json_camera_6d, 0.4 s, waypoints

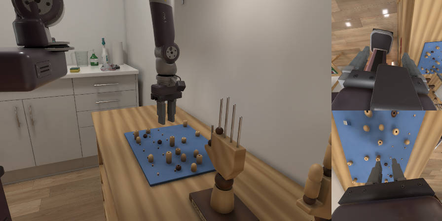R 2 30 760, -1 95 30, -79 18 -59, 30. L -470 -156 862, 0 95 31, 100 -3 7, 94. Base. Camera 394, 0 -95 -31
{"right": {"position": [0.002, 0.030, 0.760], "rotation": [0.618, 0.238, -0.749, -0.786, 0.181, -0.591], "gripper": 0.030}, "left": {"position": [-0.470, -0.156, 0.862], "rotation": [-0.077, -0.311, 0.947, 0.997, -0.025, 0.073], "gripper": 0.094}, "base": [0.000, 0.000, 0.000]}

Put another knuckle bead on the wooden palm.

{"right": {"position": [-0.023, 0.079, 0.835], "rotation": [0.673, 0.231, -0.703, -0.739, 0.206, -0.641], "gripper": 0.031}, "left": {"position": [-0.470, -0.156, 0.863], "rotation": [-0.077, -0.311, 0.947, 0.997, -0.027, 0.072], "gripper": 0.094}, "base": [0.000, 0.000, 0.001]}
